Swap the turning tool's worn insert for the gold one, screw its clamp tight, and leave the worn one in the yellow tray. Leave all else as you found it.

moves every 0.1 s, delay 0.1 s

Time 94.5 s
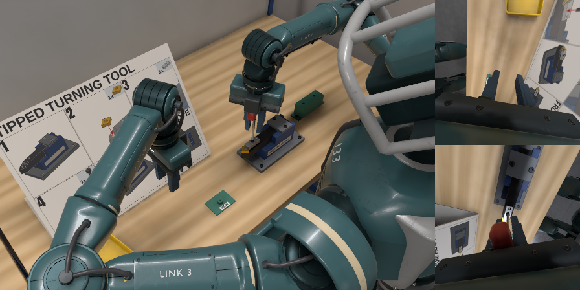C547 R523666417500600500591500458017e581617464 L477661374500600500432500573032e457618302

R501503499500554500500e503490499
R501502499500554500500
R500502499500555500500
R500502499500555500500
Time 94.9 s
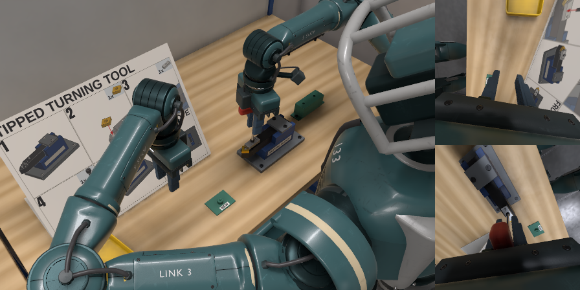C547 R523666416500600500531500405017e582613463 L477661374500600500432500573032e457618302

R500502499500555500500
R499502499500554500500
R499502499500554500500e500487495
R499502499500555500500
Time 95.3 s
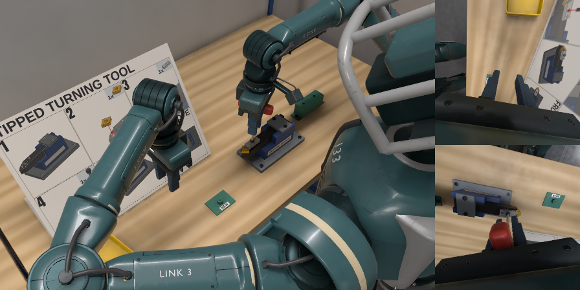C547 R523666416500600500452500412017e583609462 L477661374500600500432500573032e457618302

R499502500500555500500
R498502500500555500500
R498502500500555500500
R498502500500554500500
